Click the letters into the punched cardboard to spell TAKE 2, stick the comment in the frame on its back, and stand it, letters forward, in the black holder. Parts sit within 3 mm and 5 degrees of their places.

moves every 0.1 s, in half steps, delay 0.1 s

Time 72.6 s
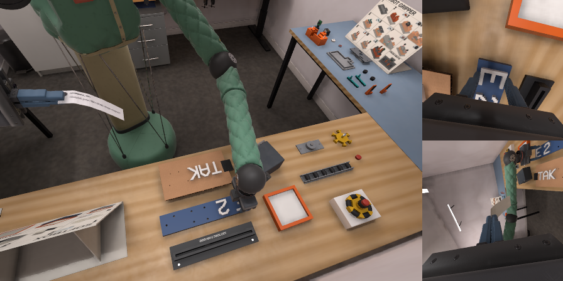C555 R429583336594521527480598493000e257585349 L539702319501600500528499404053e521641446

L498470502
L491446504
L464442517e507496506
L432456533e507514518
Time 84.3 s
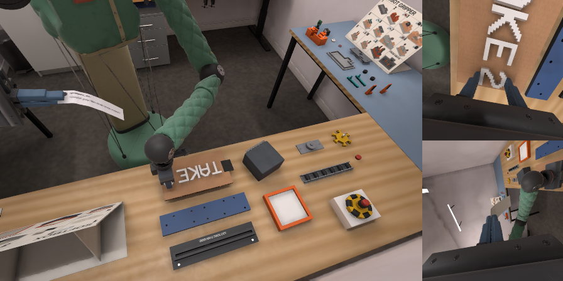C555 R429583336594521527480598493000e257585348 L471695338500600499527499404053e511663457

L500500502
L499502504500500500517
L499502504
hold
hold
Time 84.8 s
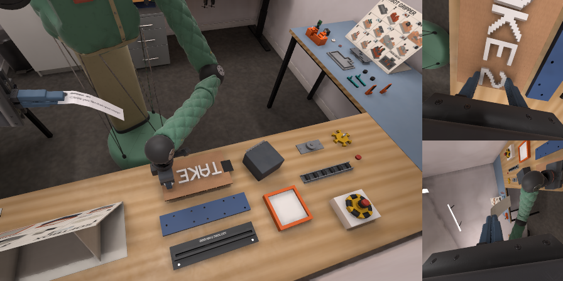C555 R429583336594521527480598494000e257585348 L471696338500600499527499404070e511663457

L501492504
L509470506
L525450509e518476489
L557460522e535476507
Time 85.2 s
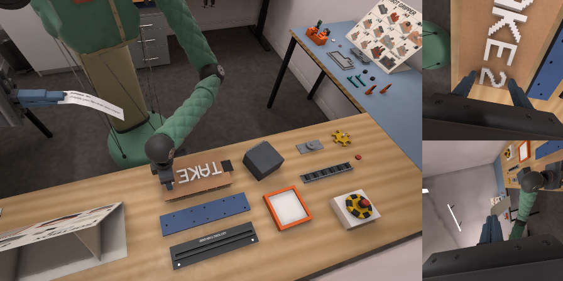C555 R429583336594521527480598494000e257585348 L472692338500600499527499404070e513661457

L587478532500500498505e543482527
L599488535e542484533
L602486531e543480531
L600490531500500500497e540482533
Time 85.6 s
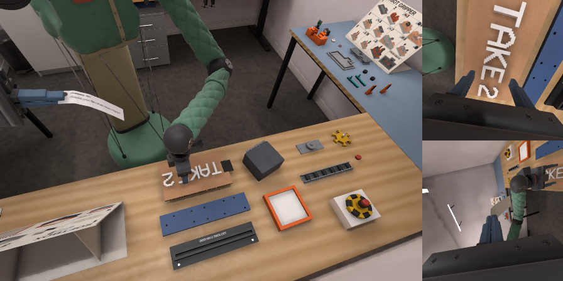C555 R429583336594521527480598493000e257585348 L491687344501600499527499404075e524657466

L597492534e538484534
L599490537e536482534
L597488536e534480533
L599490537e532480531
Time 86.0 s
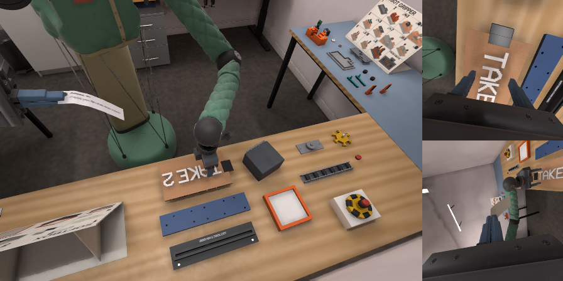C555 R429583336594521527480598494000e257585349 L513686350501600499527499404072e533654475

L595494534e529482528
L568514526e516492520
L540532516e502502509
L517526508e495504497
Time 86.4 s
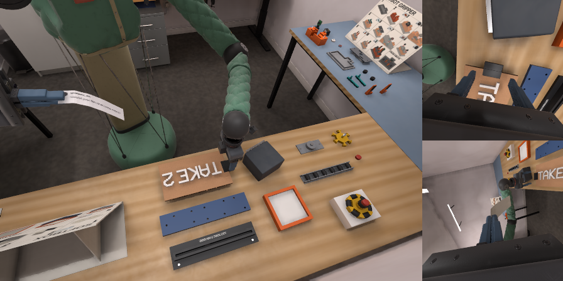C555 R429583336594521527480598493000e257585349 L530688356501600499527499404072e538652482

Le496500491
L499498504500498500500
hold
hold
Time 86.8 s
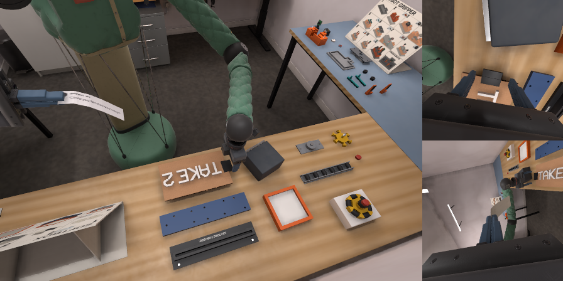C555 R429583336594521527480598494000e257585349 L532690356501600500528499404072e538653483

hold
hold
L500518500500502500500
L498540500
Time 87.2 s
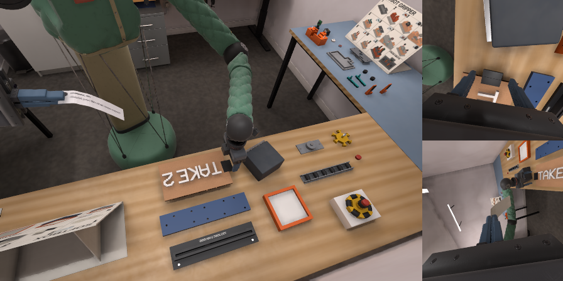C555 R429583336594521527480598493000e257585349 L532693356501600500527500404072e538653483

L496544499
L494534499
L494518499
L498504502
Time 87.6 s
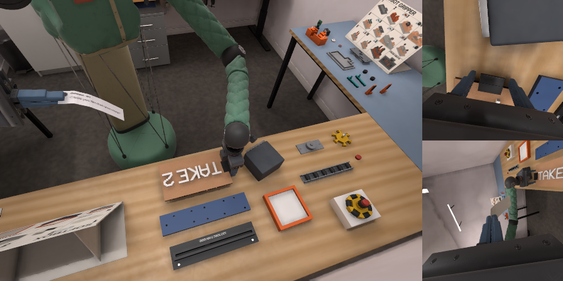C555 R429583336594521527480598494000e257585349 L530700356501600500527500404072e536656483

L500498502
L500498502500500500460
L500496502500500500460
L500496502498500500460
L502496502498500500460
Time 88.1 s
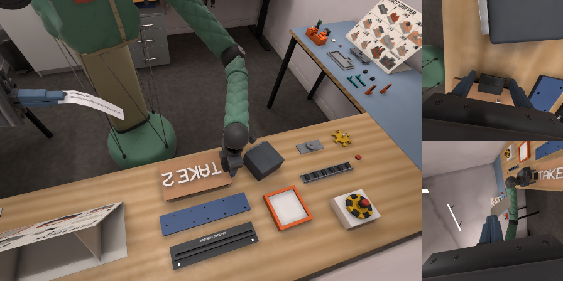C555 R429583336594521527480598494000e257585349 L530700355501600499527499404051e535656483

L501498504500500500490
L501498504500500500490
L500494502500500500490
L500476502
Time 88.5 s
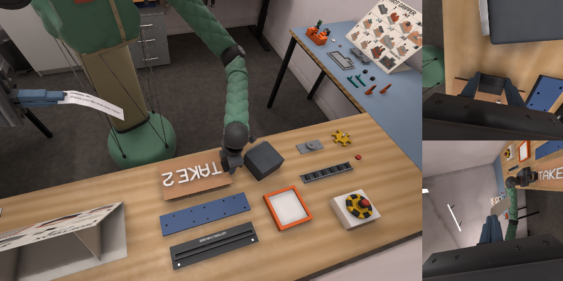C555 R429583336594521527480598494000e257585349 L530700356501600500527500404051e535656483

L502456502
L502446500e509478484
L500446500
L500466502500500502500
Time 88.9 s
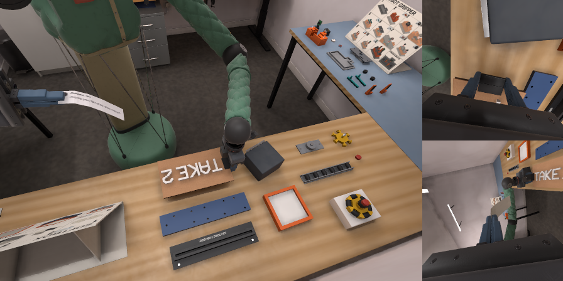C555 R429583336594521527480598494000e257585349 L531690355502600500527499404051e538652481

hold
hold
hold
L500486502489502496500
L502474502477506491500
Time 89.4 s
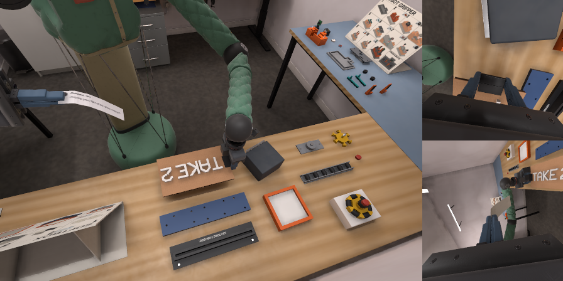C555 R429583336594521527480598494000e257585349 L531689355501600499527498404051e538652483

L503464505469506490500
L501460506465506491500
L499460504463508490500
L502464502464508488500
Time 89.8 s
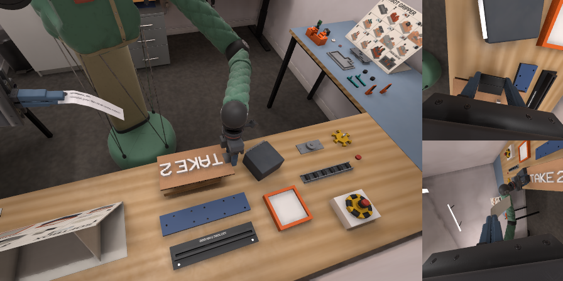C555 R429583336594521527480598493000e257585349 L531681355509597475522474406051e541654494

L502464500464506488500e506508548
L500462502463506490500
L502460502461506492500
L500462502461506492500
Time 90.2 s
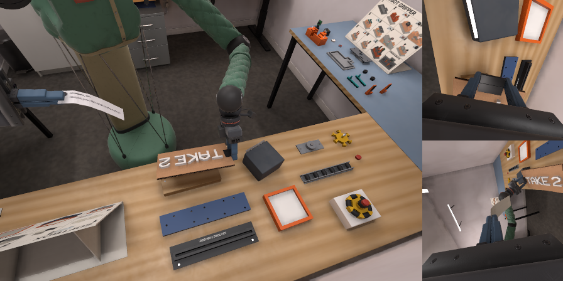C555 R429583336594521527480598494000e257585349 L531673355514585449514448416051e543657507

L500460502461506492500
L498462502463506492500
L500462502461506492500
L500464500461504492500e486522538
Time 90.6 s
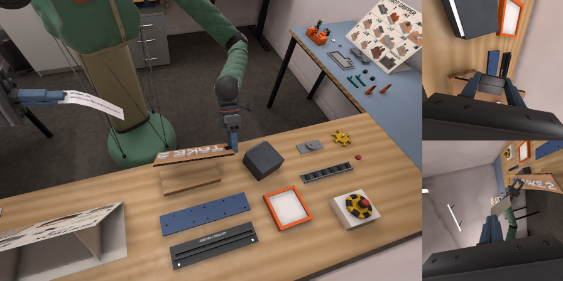C555 R429583336594521527480598493000e257585349 L531665355516567427507426434051e541661518

L500462502461504492500
L499462504460504494500
L499460504460502494500
L497462504460502494500
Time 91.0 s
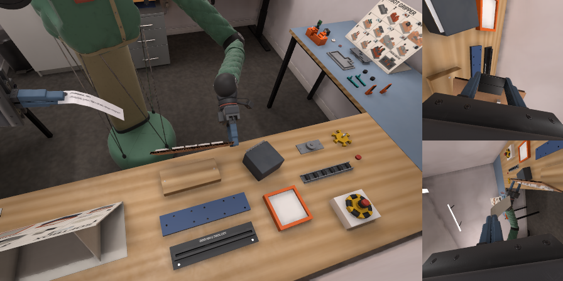C555 R429583336594521527480598494000e257585349 L531657355516542411501409458051e536667527

L497462504462502494500
L499462506460502494500
L499462506460502494500
L499462506460502494500e441550500
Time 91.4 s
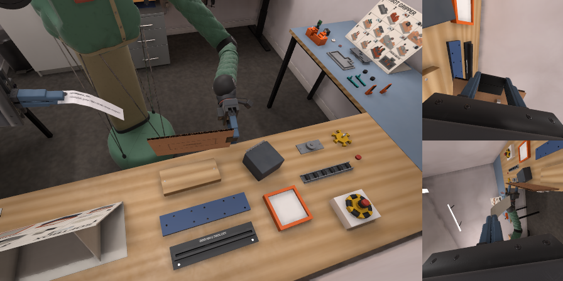C555 R429583336594521527480598494000e257586348 L530648355516514402497401485051e526677532

L499464506460500494500e435554491
L497466505460500494500e426556483
L499464506460500494500e420558473
L501462506460498494500e419554467
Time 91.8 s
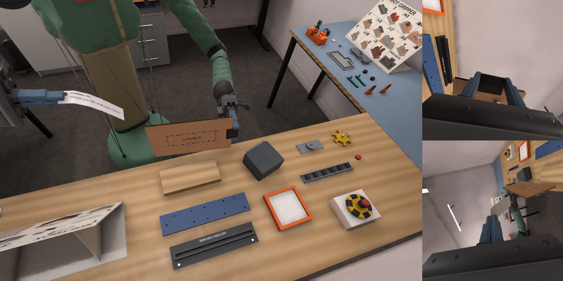C555 R429583336594521527480598494000e257585348 L530640356515485402492401514051e512688531

L498464508460498494500
L498466508460498494500
L500466508460498496500
L500466510460498496500
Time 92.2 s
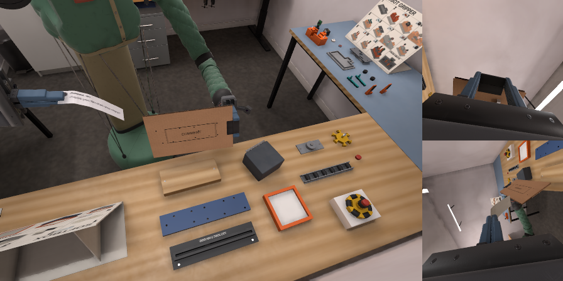C555 R429583336594521527480598494000e257586348 L530633357514456411487410542051e495698523

L500464510460498494500
L500468510460498494500
L500470510460498494500
L500468510462498494500
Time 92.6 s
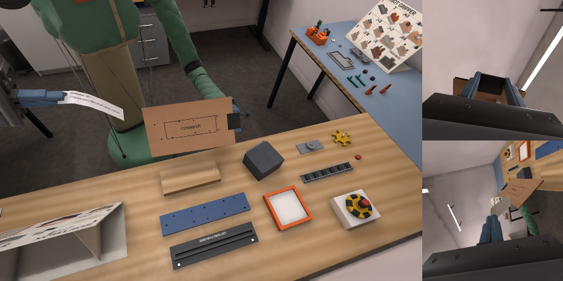C555 R429583336594521527480598494000e257586348 L529626359512431428483427567051e482702512

L500468510462496494500
L498470512460496494500
L498470512460496494500
L500470512461496492500
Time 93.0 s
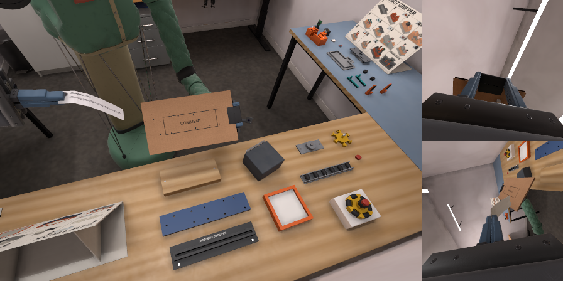C555 R429583336594521527480598494000e257586348 L529620362510413451479450584051e474702499

L500472512461496492500
L500474512463496492500
L499472514461496492500
L499474514462494494500
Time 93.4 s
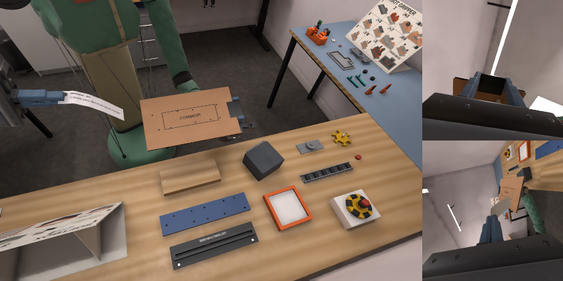C555 R429583336594521527480598494000e258586348 L529615364505403478474477594051e472699485

L498478512468494496500
L498482510475496495500
L499490506484498497500
hold
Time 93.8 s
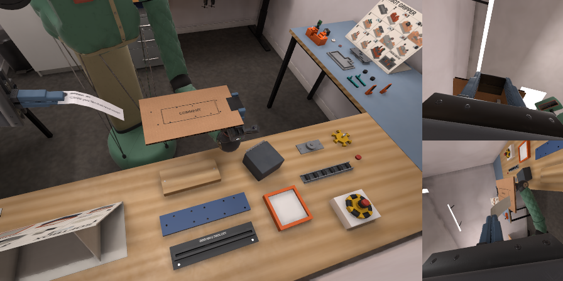C555 R429583336594521527480598494000e257585348 L528611366501400499470499595051e472695475

L501496504
hold
hold
hold
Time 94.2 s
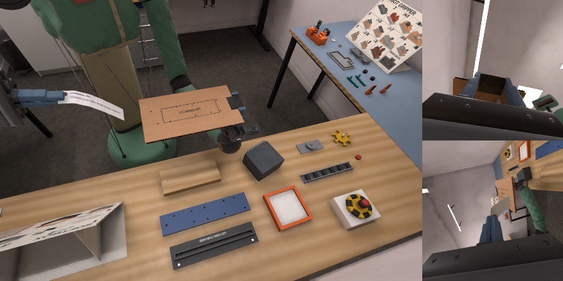C555 R429583336594521527480598493000e257585348 L528611366501400501470500595051e472695475

R532500515
R564502525
R589502533
R601500535
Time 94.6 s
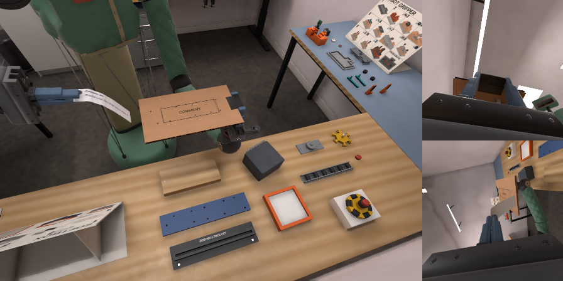C555 R441584340594521527480598494000e268589341 L528611366501400500470500595051e472695475

R605500538
R603500537e602498449
R603500537500502500500
R600500539
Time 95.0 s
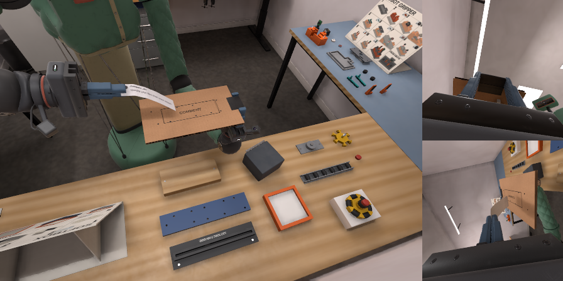C555 R464584347594521527480598494000e289587330 L528611366501400500470500595051e471695475

R602502539
R599506535
R576520530499500504500
R547534522496502507500
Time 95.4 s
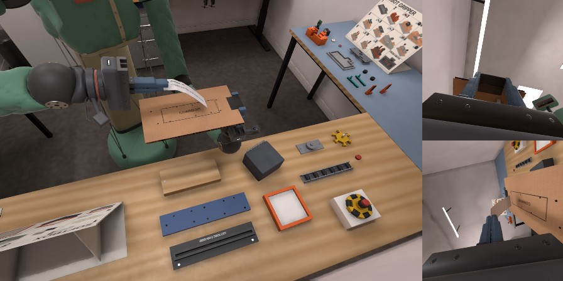C555 R484587353594522527479598494000e310583323 L528611366501400500470500595051e471695475

R510542510496502511500
R484544501495500513500
R472544496495500513500
R476542497495500513500
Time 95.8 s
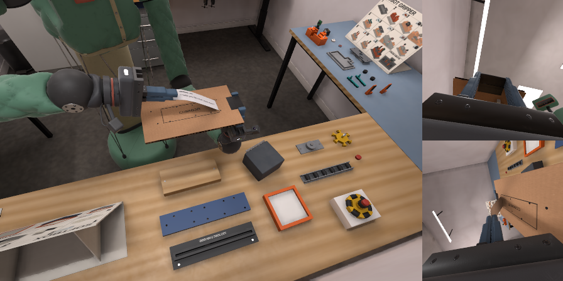C555 R483597353591531526470595491000e310581323 L528611366501400500470500595051e471695475

R490524500
R499506504
hold
hold
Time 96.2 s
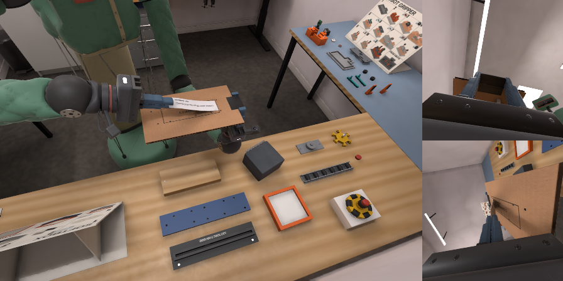C555 R482601353590534526467594490000e309581323 L528611366501400500470500595051e471695475

hold
hold
R501496506
R500496508
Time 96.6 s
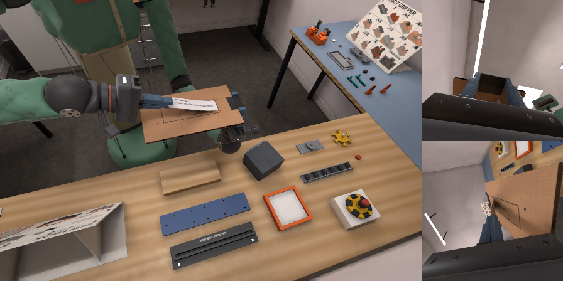C555 R482601353590534526467594490000e309581323 L528611366501400500470500595051e471695475

R500496508 L501498504
hold
hold
R495500503500502502500
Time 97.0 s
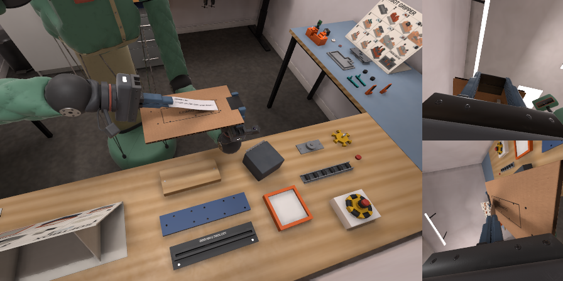C555 R482601353590534526467594490000e309581323 L528611366501400500470500595051e471695476

R490506500
R490512500500502502500
R492516500
R496516501
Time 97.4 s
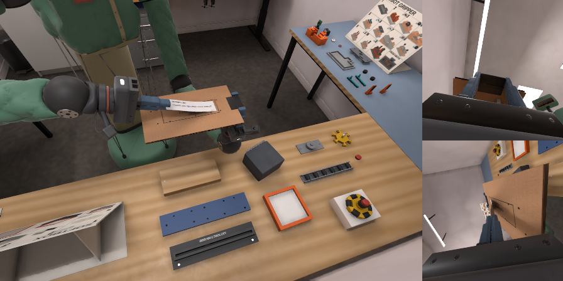C555 R480603352590535525466594490000e306581324 L528611366501400500470500595051e471695476

R498516502
R497516504
R497516505
R499508506
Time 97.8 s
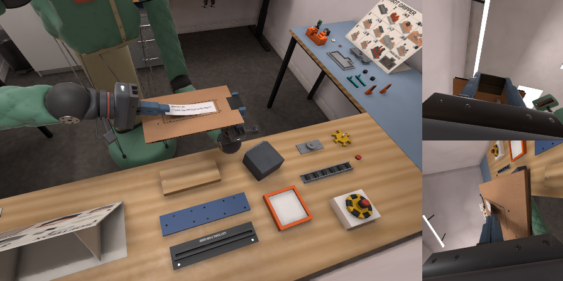C555 R479608352590535525466594491000e306583324 L528611366501400500470500595051e471695476

hold
hold
hold
hold
R501498504
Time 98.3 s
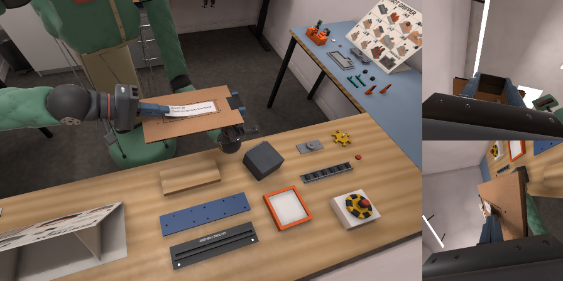C555 R479608352590535525466594491000e306583324 L528611366501400500470500595051e471695476

R503498505
hold
hold
hold
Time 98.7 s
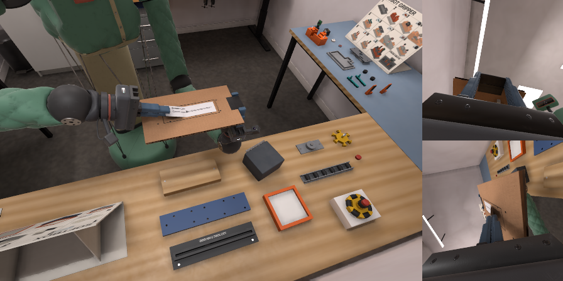C555 R479608352590535525466594490000e306584324 L528611366501400500470500595051e471695476

R501496506498500500514
R501496506498500500507
hold
R501498504
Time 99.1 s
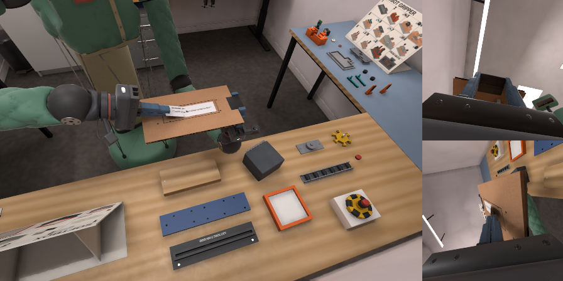C555 R479608352590535525466594490013e306583324 L528611366501400501470500595051e471695475

hold
hold
R497496504
R493496503
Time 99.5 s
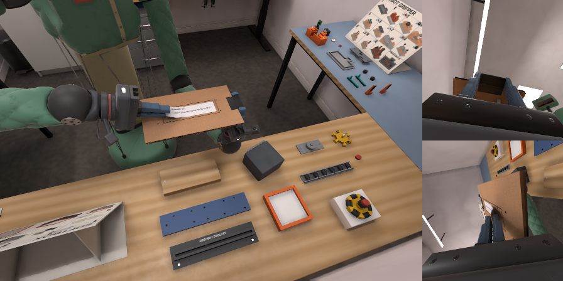C555 R479608352590535525466594490004e306584324 L528611366501400500470500595051e471695476

R489498502
R484498501
R480496500500500502495
R476496499
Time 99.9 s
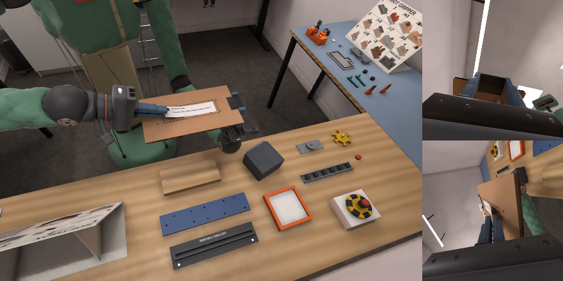C555 R475608351590536525466593490004e302584325 L528611366501400500470500595051e471695476

R489490502498500508500
R513480509496500518500e535466489
R541478519493500525500e571446480
R564486527490500531500e603442476 Le502494490
